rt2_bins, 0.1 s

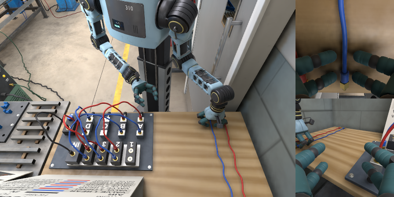R 227 169 939, 46 89 -3, 89 -46 0, 61, tips 19 -38 131, 19 39 131, -19 38 131, -19 -38 131. L 148 471 842, 0 0 -100, 52 -86 0, 21, tips 19 19 108, 19 -18 108, -19 -19 108, -19 19 108. Base. Camera 670 483 1591, -52 -38 -77, -53 84 -6

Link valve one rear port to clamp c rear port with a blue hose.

0 128 128 128 128 128 128 117 128 128 128 128 128 128 128 128 128 128 128 128 128 128 128 128 128 128 217 128 124 128 128 131 128 128 131 128 128 125 128 128 128 128
